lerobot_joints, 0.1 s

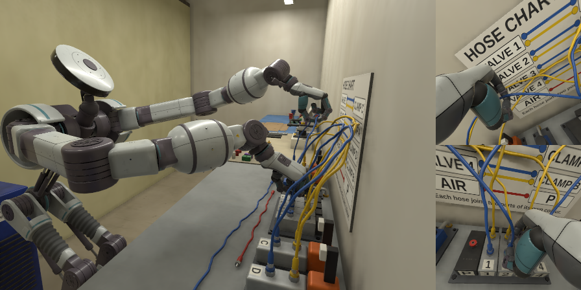R joints 126 27 -84 74 60 -63 77, 1005 -31 81, 10 34 -93, 96 -28 0, 0, tips 24 44 132, 28 71 136, 9 56 79. L joints 138 28 -79 58 64 -65 32, 1068 195 295, 25 0 -97, -97 1 -25, 0, tips 24 -50 134, 28 -65 136, 9 -55 79. Torso joints 280. Base. Camera 1027 -892 433, -30 93 -22, 95 32 1
{"right_j1.pos": 126.0, "right_j2.pos": 26.6, "right_j3.pos": -84.4, "right_j4.pos": 74.3, "right_j5.pos": 60.5, "right_j6.pos": -63.2, "right_j7.pos": 76.7, "right_grip.pos": 0, "right_thumb_x.pos": 24.1, "right_thumb_y.pos": 44.0, "right_thumb_z.pos": 132.4, "right_index_x.pos": 27.7, "right_index_y.pos": 70.9, "right_index_z.pos": 135.7, "right_middle_x.pos": 9.0, "right_middle_y.pos": 56.3, "right_middle_z.pos": 78.7, "left_j1.pos": 138.0, "left_j2.pos": 27.9, "left_j3.pos": -79.3, "left_j4.pos": 58.3, "left_j5.pos": 63.8, "left_j6.pos": -64.8, "left_j7.pos": 32.5, "left_grip.pos": 0, "left_thumb_x.pos": 23.6, "left_thumb_y.pos": -50.4, "left_thumb_z.pos": 133.8, "left_index_x.pos": 27.7, "left_index_y.pos": -64.9, "left_index_z.pos": 135.8, "left_middle_x.pos": 8.9, "left_middle_y.pos": -55.5, "left_middle_z.pos": 78.9, "t1.pos": 279.9, "forward.pos": 0.0, "left.pos": 0.0, "turn_left.pos": 0.0}

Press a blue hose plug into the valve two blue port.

{"right_j1.pos": 125.2, "right_j2.pos": 26.6, "right_j3.pos": -84.5, "right_j4.pos": 74.4, "right_j5.pos": 60.0, "right_j6.pos": -62.7, "right_j7.pos": 77.0, "right_grip.pos": 0, "right_thumb_x.pos": 25.8, "right_thumb_y.pos": 57.0, "right_thumb_z.pos": 126.2, "right_index_x.pos": 30.0, "right_index_y.pos": 56.1, "right_index_z.pos": 127.9, "right_middle_x.pos": 9.0, "right_middle_y.pos": 56.3, "right_middle_z.pos": 78.6, "left_j1.pos": 138.0, "left_j2.pos": 27.7, "left_j3.pos": -79.3, "left_j4.pos": 58.0, "left_j5.pos": 63.8, "left_j6.pos": -64.7, "left_j7.pos": 32.3, "left_grip.pos": 0, "left_thumb_x.pos": 24.5, "left_thumb_y.pos": -57.4, "left_thumb_z.pos": 130.8, "left_index_x.pos": 28.5, "left_index_y.pos": -59.1, "left_index_z.pos": 132.8, "left_middle_x.pos": 8.9, "left_middle_y.pos": -54.8, "left_middle_z.pos": 79.3, "t1.pos": 279.6, "forward.pos": 0.1, "left.pos": 0.0, "turn_left.pos": 0.0}
